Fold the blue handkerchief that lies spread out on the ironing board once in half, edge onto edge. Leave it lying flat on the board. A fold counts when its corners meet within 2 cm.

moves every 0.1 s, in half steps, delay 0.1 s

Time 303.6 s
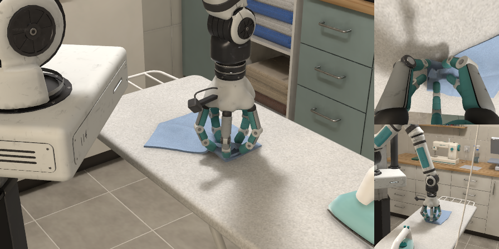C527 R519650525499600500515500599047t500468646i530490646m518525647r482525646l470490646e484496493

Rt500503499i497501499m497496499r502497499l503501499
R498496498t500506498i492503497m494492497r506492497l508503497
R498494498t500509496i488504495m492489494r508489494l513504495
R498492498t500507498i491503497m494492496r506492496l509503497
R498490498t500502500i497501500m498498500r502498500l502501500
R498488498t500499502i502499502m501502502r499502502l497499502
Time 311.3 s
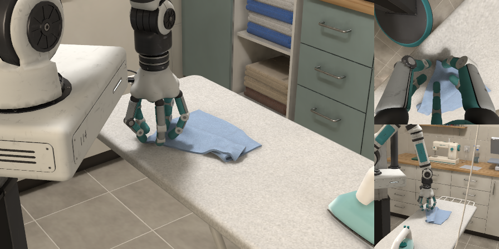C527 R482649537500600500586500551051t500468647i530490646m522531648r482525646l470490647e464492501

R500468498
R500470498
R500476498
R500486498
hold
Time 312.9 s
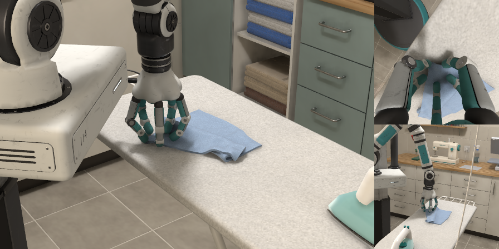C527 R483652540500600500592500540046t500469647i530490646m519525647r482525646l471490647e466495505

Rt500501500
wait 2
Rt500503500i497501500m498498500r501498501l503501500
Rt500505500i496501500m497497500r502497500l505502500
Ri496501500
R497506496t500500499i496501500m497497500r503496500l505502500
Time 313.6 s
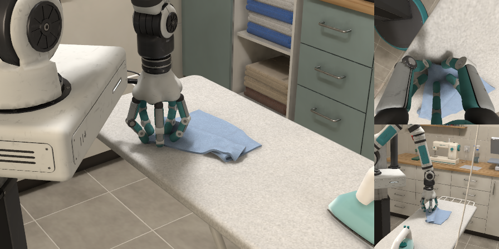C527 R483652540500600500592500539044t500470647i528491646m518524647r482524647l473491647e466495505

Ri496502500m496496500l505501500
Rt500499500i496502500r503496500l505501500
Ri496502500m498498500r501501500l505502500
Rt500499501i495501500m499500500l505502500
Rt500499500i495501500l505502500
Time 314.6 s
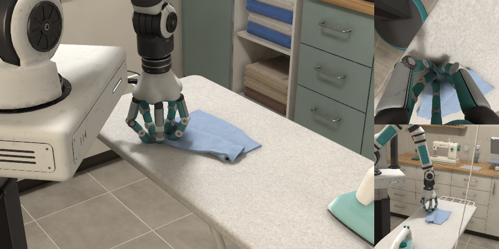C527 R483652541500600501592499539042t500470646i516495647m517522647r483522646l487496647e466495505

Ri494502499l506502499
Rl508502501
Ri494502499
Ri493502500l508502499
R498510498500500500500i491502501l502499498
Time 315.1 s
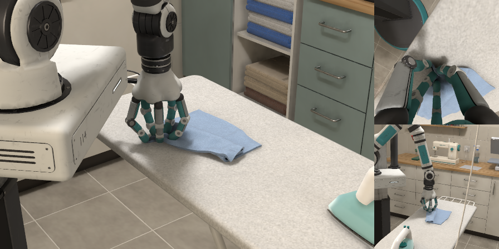C527 R483652540500600500592500539042t500469646i512497648m517522647r484523647l493499650e466495505

Rt500505498i489502493m494493496r504493497l511502494
Rt500515494i477506482m487482489r512482490l526507484
Rt500523488i468509469m481474480r518474481l540510471
Rt500520489i465509468m484477481r516478482l541510468
Rt500512494i468511471m486480484r512483487l540511467
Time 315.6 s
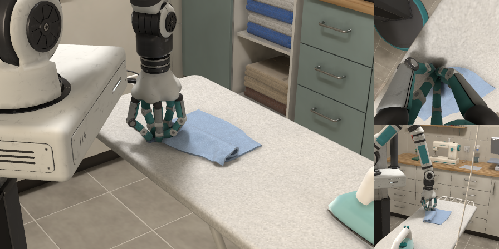C527 R483652540500600500592500539014t500484640i506498646m508512642r492511640l496501649e465495505

Rt500506497i467511470
Rt500506497i466512471m486481484l540512466
Rt500487508i501501500m506508505r494507506l500499500
Rt500490508r495504506
Rt500492507
Rt500500503r499499503
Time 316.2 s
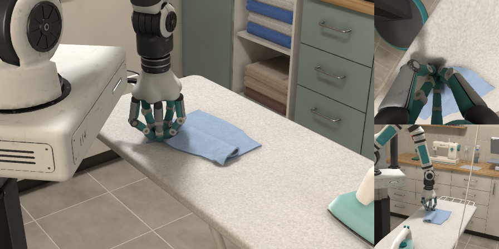C527 R483652540500600500592500539019t500481644i507497647m510514644r492513644l495500650e465495505

Rt500503501r500498502
Rt500504500r500498501
R500510498t500506500r501496501
R500502498t500501499
R502492500t500500499r501497500
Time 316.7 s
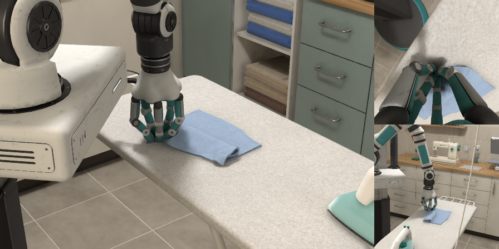C527 R483652540500600500592500539021t500482647i508497647m513518646r492512646l494500650e465495505

R502482502t500512494i485505491m492489494r508488492l518505490
R505474503t500521488i473509479m484478484r515479481l532510478
R505474503t500524484i467510470m481474477r518474473l539514467
R505480503t500520486i468509471m486480482r516475475
R502488502
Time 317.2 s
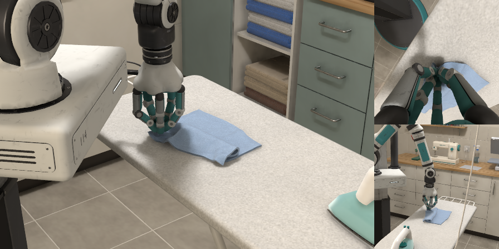C527 R484647541500600500592500539006t500490644i506500646m507510642r496509645l497499649e464492502

hold
hold
Rt500494503i501498501m505507505r496501502l500499500
Rt500498503i497499504m503504505r498498502l503500499
Rt500500502i495500502m502502504r499497501l504501498
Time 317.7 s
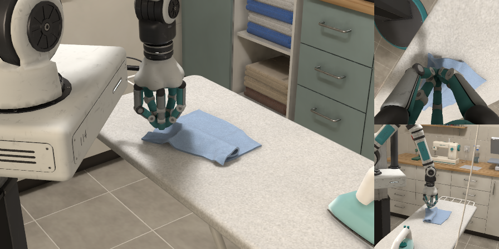C527 R484646542500600500592500539007t500489644i506500646m508511642r496510645l496499649e464492501

Rt500504501i495500500m499498502r502495500l502501499
Rt500506500m497496501r503493501
Rt500503499i498499499m496495500r503494501l502500499
Rt500498498i508496496m499498499r497501497l493497496
R500496498500502500500t500494498i513494499m502502498r494505496l488496498
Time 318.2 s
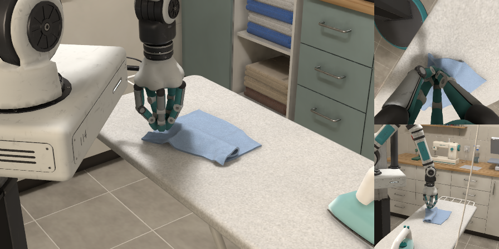C527 R484646542500600500592500539010t500488648i506499650m509513648r495510651l492498651e464492501

R498492498t500492499i515495497m504505498r493507496l487496497
R496490499500502500500t500490500i515495499m506508500r492509499l487496499
R494490499500502500500t500489500i512496499m507509500r493510500l489496499
R493490497500502500500t500490500i511496500m506509501r493509501l489497500
R491492497500502500500m504506500
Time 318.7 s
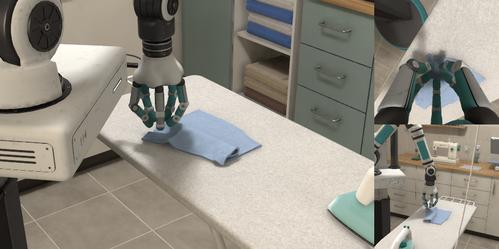C527 R484644542500600500593500537032t500475647i522493647m514519646r486519646l478493647e463491500

R490494500500502500500l496499500
R492496499500502500500
R493498497
hold
hold
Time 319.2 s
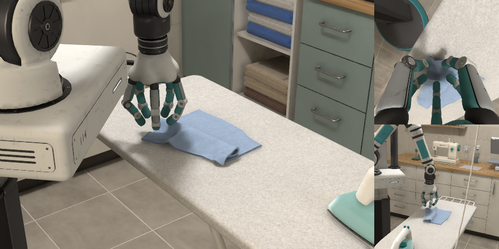C527 R482643542500600500593500536046t500469647i529490647m518525646r482525647l471491647e461490499

R504510501t500501500i499501500r501499500l501500500
R509522503t500502500i497501499m499498500r502497499l503501499
R508528501t500506498i491503496m495493497r506492496l509503496
R506530499t500501500i498501500m499499500r501499500l501500500
R502528498i502499501r499502501l498499501
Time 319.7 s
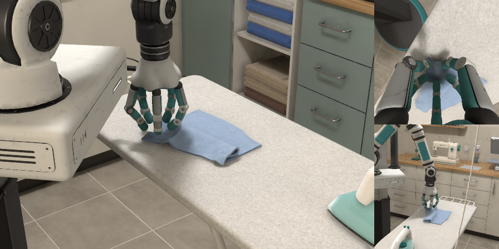C527 R483647542500600500593500536039t500472646i526492646m517523646r484521646l474492645e463492502

R500524498
R500518498
R500510498
R498508498
hold
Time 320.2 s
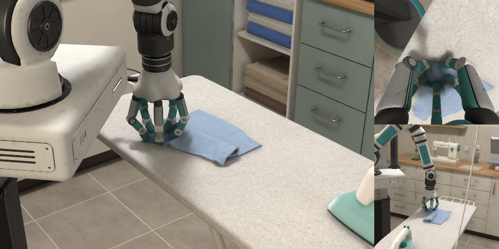C527 R483652542500600500593500536040t500471646i527491646m517523646r484522646l473491646e465496506

Ri501500501m501501501r499502501
R500508498
Rt500501501i500500501m500500501r500500501l500500501
Rt500504500i496501500m498497500r502497500l503501500
R500506498t500505500r503497500l504501500
Rt500501500i495502500m497496500r503496500l504501500
Rt500499500i495502500m497496500r503496500l504501500
Ri495502500m497496500r503496500l504501500
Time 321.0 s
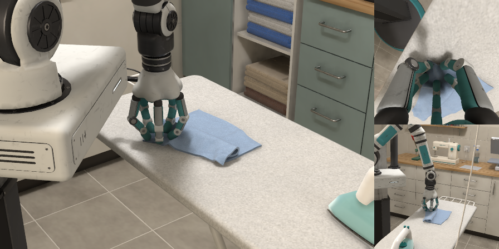C527 R483652543500600500593500536036t500474647i524492647m515521647r485520647l476492646e465496506

Ri495502500m497496500r504496500l505502500
Ri495502500m497495500r504496500
Ri494502500m497495500r503497500l505502500
Ri494502499m497495499r501500499l505502500
Ri493503499m496495499l505502500
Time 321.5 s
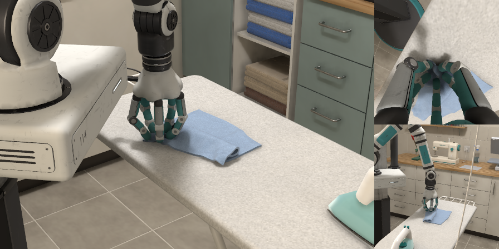C527 R484652543500600500593500536030t500472647i519494647m512516647r487517647l481493647e465496506

Ri499501499m496495499l506502499
Rm497495500l506502499
Rm497495499l506502499
Rm500499499l505502500
Rl505502500
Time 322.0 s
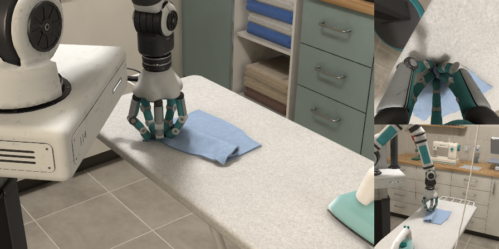C527 R484652543500600501593500536026t500473647i516494647m508512647r487517646l487496647e465496506

Rt500501500i499501500m499498499l502501499
Rt500510496i486504493m491486492r508489494l514504491
Rt500519490i474508482m483476481r515479484l525508480
Rt500524486i469510474m480472473r518474477l532510472
Rt500517489i471510476l531512473
Rt500515491i472510478m481475475r517477480l530512474
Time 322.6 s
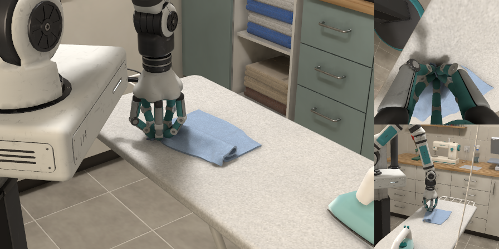C527 R484653543500600500593500536012t500483642i511495644m506508645r491512644l492496645e466496506

Rr517478480
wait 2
R500486498m481475475
R502468500
R507460505500488500500i472510477
R512460510500476500500
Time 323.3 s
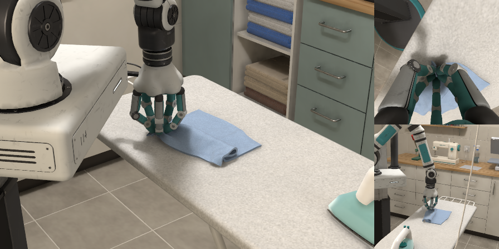C527 R484648543500600500593500537010t500484642i511495644m506507645r491511643l492495645e465494504

R517466515500470500500
R521472517500470500500m481475475
R523476518500470500500
R524482520500470500500l530514473
R524492520500470500500
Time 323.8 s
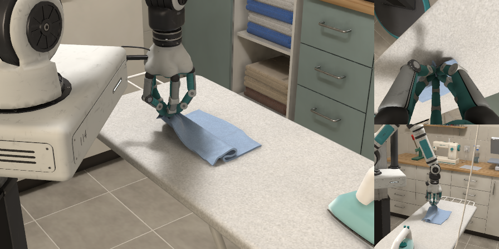C527 R490640548500600500579500562009t500484642i511496644m505507645r491509643l492494645e464491500

R526500520500470500500
R524508520500470500500t500514491
R521514517500470500500
R517520513502470500500
R514528510502470500500
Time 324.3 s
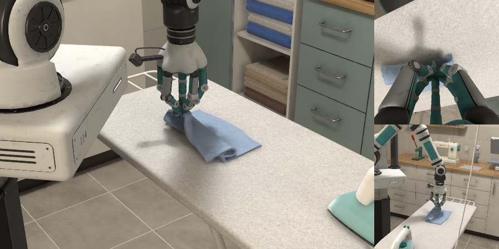C527 R496642554500600500558500582007t500485642i511497644m505507645r491507642l493494645e468495503

R509532507500470498500
R505532505500472498500
R502520502502482500500
hold
hold
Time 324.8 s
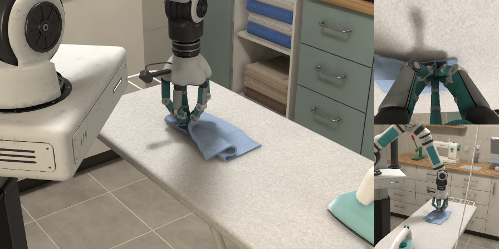C527 R498650556500600500538500593007t500485642i511498644m504507645r491506642l493493645e471500508

R498500498
Rt500513492i472507478r517483482l530515474
Rt500507496i481504486m489483484r512490489l520511483
R500498498t500495502i501498498m502501497r501505500l498503496
Rt500487504i515494502m512514501r493516504l482498500
Rt500485505i517492503m513516502r492517505l479497502
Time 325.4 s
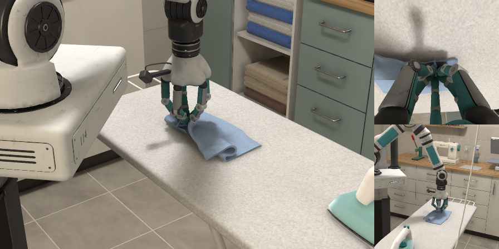C527 R498649555500600501538500592009t500485642i512498644m505508644r490507642l492493645e471500508

Rt500488504i516493503m512515503r492515504l478496503
Rt500496502i507497502m505507502r497506502l483497503
Ri501500500r499501500l488499501
Rt500502499l492499501
R500498498t500501499m499499500
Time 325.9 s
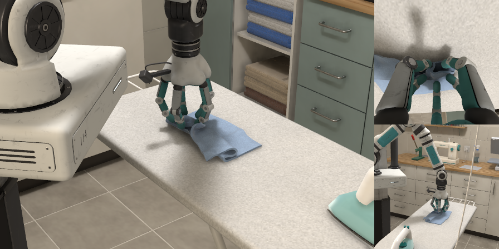C527 R498649556500600501538499592044t500470647i529490647m518524647r483525647l469490646e471500508

Rl497500502
R500496498t500501500i499500500r501499500l496499501
R500492498t500505498i493502497m496494497r505494497l506501498
R500490498t500509496i488504494m492489494r508489494l512503495
R500488498t500510496i487504494m492489494r508489494l514504495
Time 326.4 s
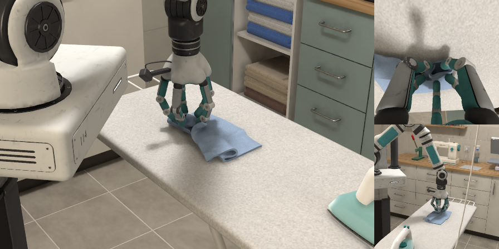C527 R498648556500600501538499592035t500474645i524492645m515520645r485520645l469490645e471500507

R498480498t500505498i494502497m496494497r504494497l508502497
R497472496t500500501i500500501m500500501r500500501l501500501
R497464492t500498502i504499503m502503503r498503503l497499502
R498460486t500497502i504499503m503504503r497504503l495499502
R493460471498500500500i504499503l496499502
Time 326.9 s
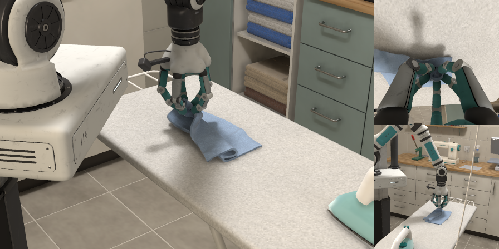C527 R498641555500600501538499592022t500479644i518494643m511515643r489515643l477492643e469496504

R490464455t500498501m502502502r498502502l497499502
R487478447t500494502i507498502m505506502r496506502l499499502
R487494449t500493502i507498502m505507502r496506502l499499502
R492506463l499500501
R496510476
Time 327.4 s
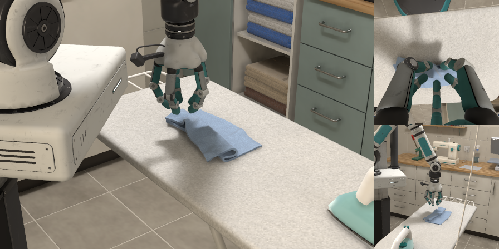C527 R495636543500600500538500592039t500472647i526492646m516522646r484522646l473491647e465488495

R498506488
Rr499501500
hold
hold
R515508495
R530520495
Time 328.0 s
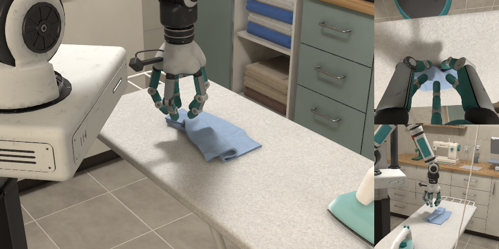C527 R495637541500600500538500593042t500471647i527491647m517524647r483523646l472491647e466488494

R528530495
R518536497
R519538503
R522534510
R527524514
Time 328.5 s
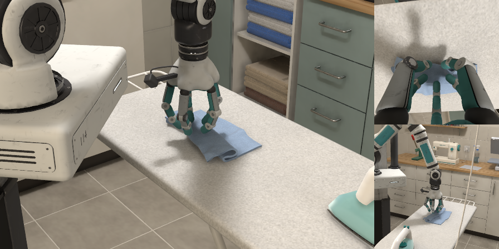C527 R502647541499600500538501592042t500471647i527491647m517524647r483524646l472491647e473494500

R531510517
R536502520
R543498523
R547498526
R547498526
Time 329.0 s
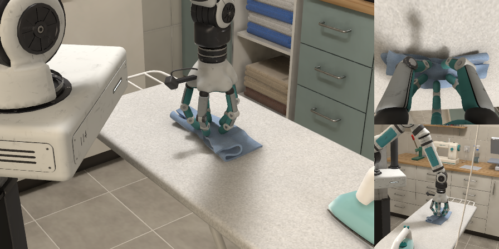C527 R513649547500600500538500592042t500471647i527491647m517524647r483523646l472491647e478500503

R547498526
R545494525
R534480518
R520464511
R509446507
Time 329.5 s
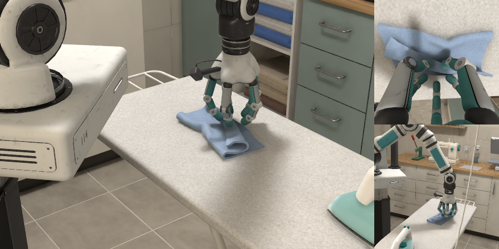C527 R524647554499600500538501593042t500471647i528491647m517524647r483524646l472491647e483505505

R502436502
R498440498
R495454497
R495474497
hold
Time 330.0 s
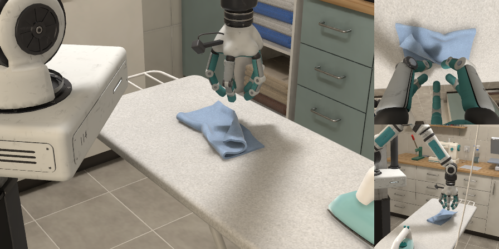C527 R525633554500600500538500592042t500471647i528491647m517524647r483524646l472491647e479498499

R500498498
hold
hold
hold
hold
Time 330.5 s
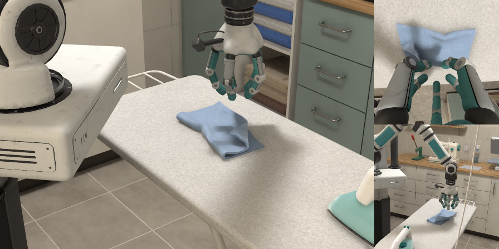C527 R525632554500600500538500592042t500471647i528491647m517524647r483524646l472491647e478497499

hold
R498498498
hold
hold
hold
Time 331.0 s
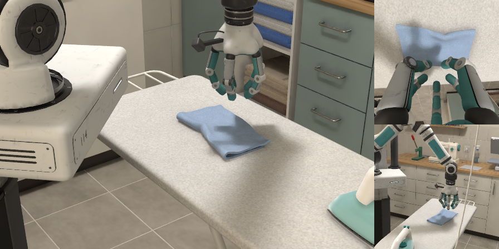C527 R525632554500600500538500592042t500471647i528491647m517524647r483524646l472491647e478497499

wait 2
R475502506t500503500i497501500m498498500r501498500l503501500
R449508513t500507500i493502500m496495500r503495500l506502500
R432516518t500510500i491503500m495492500r505493500l509503500
R427520521t500506500i494502500m494491500r507491500l510503500
R427528521t500506500i494502500m497495500r503496500l505502500
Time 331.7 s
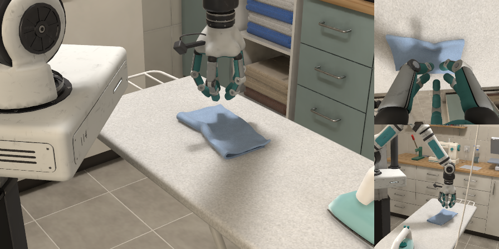C527 R514635558500600500538500592028t500479647i521493647m513518647r486518647l479493647e475497501

R430534520t500504500i495501500m497496500r503496500l504501500
R448542515t500507497i491503496m495493496r505493496l508503496
R467544508t500501500i498501500m499498500r501499500l502500500
R484542503r500500501
R496536499i502499501m501502501
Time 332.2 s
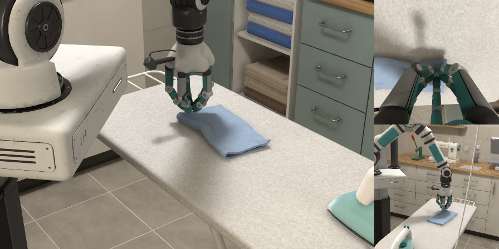C527 R500646562500600499538500592014t500485646i514496646m509511646r491512646l486496646e470500509

R500522498
R498510498
R491502493
R485500486
R479500483
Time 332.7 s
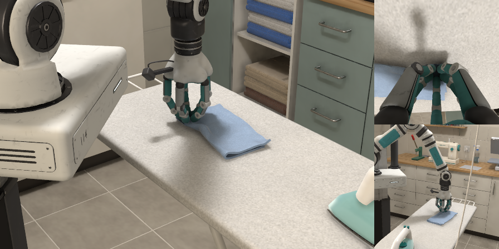C527 R499651562500600500538500592016t500484647i515495646m509513646r490513647l485495647e471503511

R477500482
R479498483i501500501m501500501r500500499
R481498485t500501499
R490494490
R497486494
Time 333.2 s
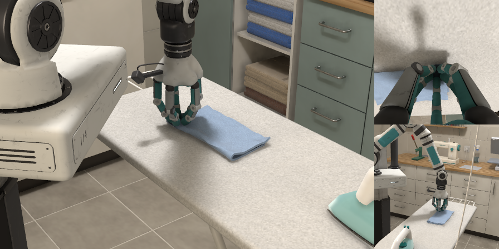C527 R493651558500600500538500592016t500484646i515495647m509513647r490513646l485495647e469501510

R500474498t500499500
R500466500
R500474498
hold
hold
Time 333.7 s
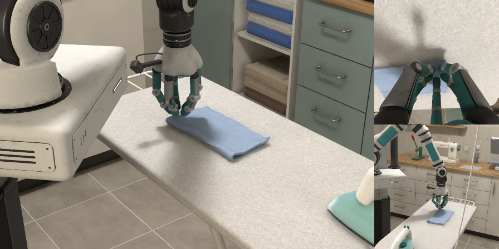C527 R493645557500600500538500592016t500484646i515495647m510513647r490513646l485495647e467497507

hold
R498458498t500498501i502499500m501502500r499502501l498500500
R496418499t500495501i505498500m503505500r497505501l494498500
R494404499t500492500i508497499m505507499r495507500l491497499
R492410499t500490500i510497500m506509500r494508500l490497500
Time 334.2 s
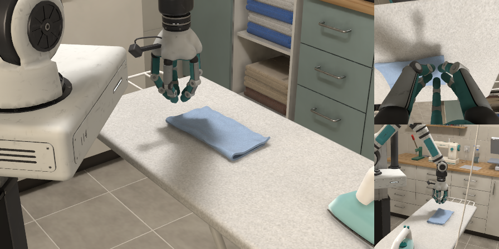C527 R493634558500600500538500592023t500480647i518494647m511516647r489516647l482494647e465492502

R490428502t500492500i508497500m505507500r495507500l492498500
R490448502
R494472499
hold
hold
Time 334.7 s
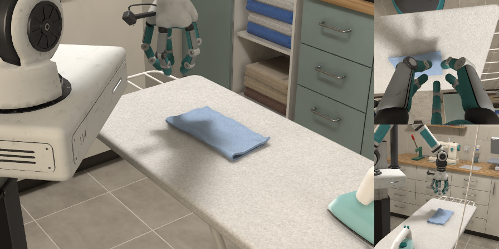C527 R491619558500600500538500593042t500471647i527491647m517523647r483523647l473491646e459485492

hold
R502520498t500502500i498501500m499498500r501498500l501500500
R504542497t500506500i495502500m497495500r503496500l505501500
R506556497t500509500i492503500m495493500r505493500l508502500
R506564497t500508500i490503500m494492500r506491500l510503500
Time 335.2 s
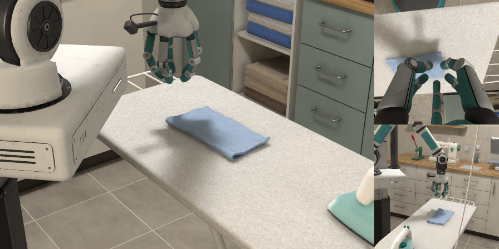C527 R492626558500600500538500592036t500475647i524492647m515521647r485521647l475492647e460487495

R504568497t500506500i495502500m496495500r503495500l505502500
R502566498t500505500i495502500m497496500r503495500l505502500
R502558498t500504498i495502497m496495497r504495497l505502498
R500548498t500510495i486504493m491488493r509488493l513504493
R499540496t500501500i499500500m499500500r501500500l501500500
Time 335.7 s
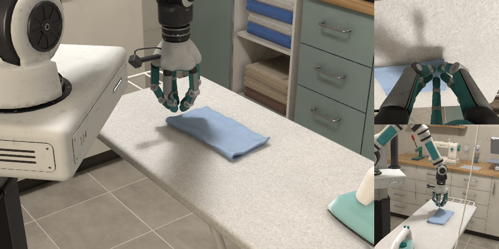C527 R493644558500600500538501592014t500485646i514496645m509512646r491512646l485495646e466496505

R499534496t500497502m502503502r498503502
R500522498
R498510498
R495502497
R493500493
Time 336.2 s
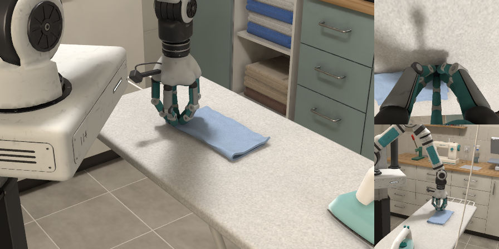C527 R493651557500600500538500592015t500484647i514495646m509513646r491513646l485495646e468501510

R491498493
R490498492
R490500490
R490500492
R493498495
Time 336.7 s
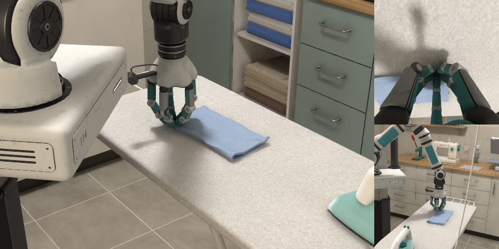C527 R490651556500600500538500592016t500484647i514495646m509513646r491513646l485495646e468500509

hold
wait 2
R497498496
R495498495
R493498493
R490498492
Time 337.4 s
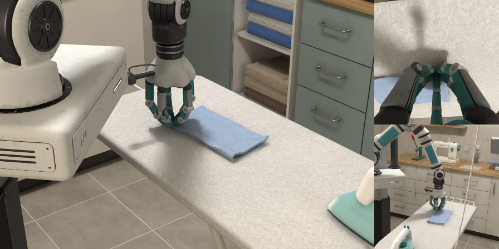C527 R490651555500600500538500592016t500484647i514495646m509513646r491513646l485495646e467499509

R490498492
R490498492
hold
hold
hold
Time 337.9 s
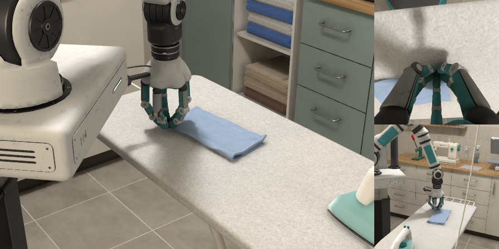C527 R487650554500600500538500592016t500484647i514495646m509513646r491513646l485495646e466498509

R500490498t500497499i504499500m503503500r498503500l496499500
R498480498t500493499i508498500m505506500r496506500l493498500
R498468498t500490500i510497500m506508500r494508500l491497500
R500456498t500490501i510497501m506508501r494508501l490497501
R500436498
